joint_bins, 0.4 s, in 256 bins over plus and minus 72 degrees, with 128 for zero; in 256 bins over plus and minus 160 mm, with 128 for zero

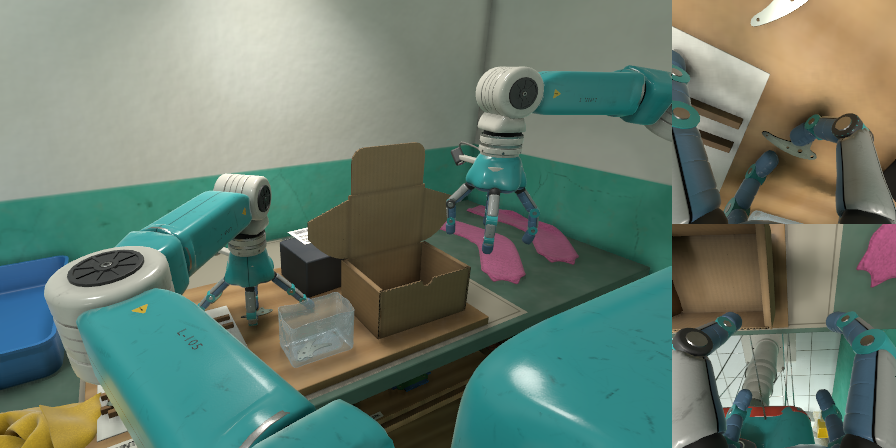R joints 115 58 -79 106 -63 91 31, 417 -146 164, 0 0 -100, -74 -67 0, 100, tips 0 -57 123, 57 0 123, 0 57 123, -57 0 123. L joints 89 41 -68 67 -91 93 25, 590 197 14, 0 0 -100, 95 -33 0, 20, tips 0 17 111, 96 0 109, 0 -17 111, -96 0 109. Torso joints 297. Base. Camera 2 352 415, 82 -44 -37, -47 -88 0

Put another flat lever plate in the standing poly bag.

128 128 128 128 128 128 128 203 128 128 128 128 128 128 128 128 128 128 128 128 128 128 128 128 128 128 128 15 128 124 128 128 128 128 128 132 128 128 128 128 128 128 128 128
